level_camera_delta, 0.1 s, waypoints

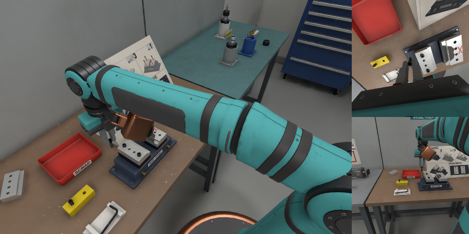R -204 510 444, 1 100 1, 71 -1 70, 12. Camera 1525, 0 68 73, 100 0 0

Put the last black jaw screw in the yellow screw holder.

R468510461499488501488
